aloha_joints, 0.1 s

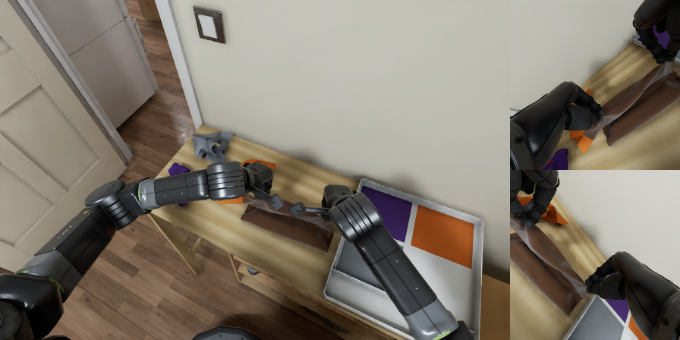R joints 68 35 -64 100 50 -75 39, 540 -106 959, -1 0 -100, 94 35 -1, 0, tips 16 39 126, 25 49 125, 9 50 127, -10 43 56, -22 42 51. L joints 62 25 -58 106 34 -96 58, 512 69 968, -1 0 -100, -100 4 1, 0, tips 16 -46 124, 25 -49 125, 5 -44 124, -10 -43 56, -22 -42 51. Torso joints 311. Base. Camera 182 -123 1613, 50 31 -81, 47 -88 -5
[1.089, 0.428, -1.016, 1.847, 0.594, -1.676, 1.012, 0.00, 0.016, -0.046, 0.124, 0.025, -0.049, 0.125, 0.005, -0.044, 0.124, -0.010, -0.043, 0.056, -0.022, -0.042, 0.051, 1.188, 0.612, -1.122, 1.750, 0.875, -1.312, 0.672, 0.00, 0.016, 0.039, 0.126, 0.025, 0.049, 0.125, 0.009, 0.050, 0.127, -0.010, 0.043, 0.056, -0.022, 0.042, 0.051, 0.311, 0.000, 0.000, 0.000]

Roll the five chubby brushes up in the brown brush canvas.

[1.063, 0.444, -1.026, 1.897, 0.575, -1.680, 1.030, 0.00, 0.016, -0.057, 0.119, 0.021, -0.040, 0.122, 0.005, -0.041, 0.122, -0.010, -0.044, 0.056, -0.021, -0.041, 0.051, 1.163, 0.635, -1.125, 1.806, 0.845, -1.316, 0.713, 0.00, 0.016, 0.061, 0.118, 0.021, 0.039, 0.122, 0.006, 0.040, 0.122, -0.010, 0.043, 0.056, -0.022, 0.042, 0.051, 0.311, 0.000, 0.000, 0.000]
